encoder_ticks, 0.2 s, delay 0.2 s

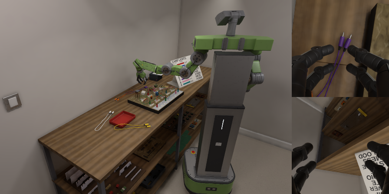R joints -11 -40 70 94 34 -108 -54, 499 -115 129, 57 10 -82, -17 99 0, 90, tips 18 -53 147, 18 53 147, -18 53 147, -18 -53 147. L joints 66 31 46 20 64 -120 43, 400 676 76, 36 -17 -92, -42 -91 0, 21, tips 19 19 146, 18 -18 146, -18 -18 146, -18 19 146. Torso joints 726. Base. Camera -1530 496 921, 88 7 -47, 8 -100 0
1919,1595,2841,3117,2431,825,1430,90,18,-53,147,18,53,147,-18,53,147,-18,-53,147,2801,2406,2567,2277,2778,686,2533,21,19,19,146,18,-18,146,-18,-18,146,-18,19,146,726,0,0,2048

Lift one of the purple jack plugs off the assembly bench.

1919,1596,2840,3115,2431,825,1430,91,18,-53,147,18,54,146,-18,54,146,-18,-54,146,2730,2467,2469,2265,2738,743,2476,12,19,13,146,18,-13,146,-18,-13,146,-18,14,146,726,0,0,2048
